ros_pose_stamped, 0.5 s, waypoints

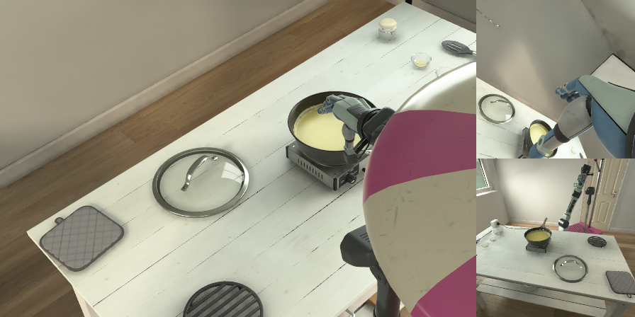R 361 316 563, 40 25 -88, 75 47 47, 81, tips 13 -10 103, 18 89 104, 3 90 105, -11 90 102, -24 88 86. Camera -684 352 1486, 72 11 -69, 7 -99 -8
pose: {position: {x: 0.3613, y: 0.3162, z: 0.5631}, orientation: {x: 0.472, y: 0.848, z: 0.212, w: 0.116}}
gripper: {position: 0.0806}
thumb: {thumb_x: 0.0125, thumb_y: -0.0104, thumb_z: 0.1033}
index: {index_x: 0.0177, index_y: 0.0890, index_z: 0.1043}
middle: {middle_x: 0.0033, middle_y: 0.0896, middle_z: 0.1053}
ring: {ring_x: -0.0105, ring_y: 0.0899, ring_z: 0.1022}
little: {little_x: -0.0237, little_y: 0.0879, little_z: 0.0858}

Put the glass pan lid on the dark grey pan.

pose: {position: {x: 0.5049, y: 0.3810, z: 0.5118}, orientation: {x: 0.394, y: 0.893, z: 0.200, w: 0.089}}
thumb: {thumb_x: 0.0125, thumb_y: -0.0094, thumb_z: 0.1033}
index: {index_x: 0.0177, index_y: 0.0880, index_z: 0.1043}
middle: {middle_x: 0.0033, middle_y: 0.0886, middle_z: 0.1053}
ring: {ring_x: -0.0105, ring_y: 0.0889, ring_z: 0.1022}
